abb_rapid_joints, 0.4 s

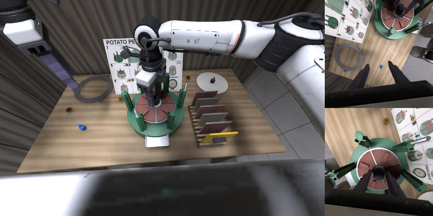R joints 93 9 -92 86 -87 89 -165, 448 14 149, 0 0 -100, 88 -48 0, 54. L joints 106 55 -85 99 102 -106 -14, 451 293 277, 0 0 -100, -86 -51 0, 70. Torso joints 331. Base. Head -3 56. Camera 141 -4 528, 56 -3 -83, -5 -100 0
T_ROB_R: MoveAbsJ [93.5,9.4,-92.2,86.0,-86.5,88.7,-164.6], vmax, fine, tool0;
T_ROB_R: g_MoveTo 54.0;
T_ROB_L: MoveAbsJ [105.7,55.2,-85.2,98.8,101.8,-106.0,-13.6], vmax, fine, tool0;
T_ROB_L: g_MoveTo 69.9;
Set_torso [331.2];
Set_base [0.0,0.0,0.0];
Set_head [-3.0,56.0];

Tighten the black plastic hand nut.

T_ROB_R: MoveAbsJ [93.5,9.4,-92.2,86.1,-86.5,88.8,-164.6], vmax, fine, tool0;
T_ROB_R: g_MoveTo 30.0;
Set_base [-0.1,0.0,0.0];
Set_head [-2.9,55.9];
